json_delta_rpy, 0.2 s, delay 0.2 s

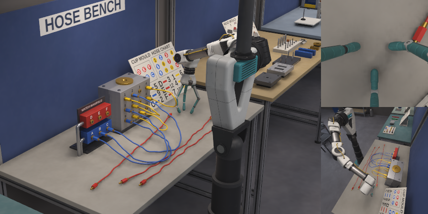R 583 -568 16, -2 17 -98, 98 20 2, 58, tips 0 -36 200, 31 18 200, -30 17 200. Base. Camera -831 1565 1159, 54 -74 -40, -80 -60 0

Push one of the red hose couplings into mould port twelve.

{"arm": {"position": {"x": -2.8, "y": 3.2, "z": 13.7}, "rotation": {"roll": -4.4, "pitch": -2.0, "yaw": 0.1}, "grip": 0.34}}
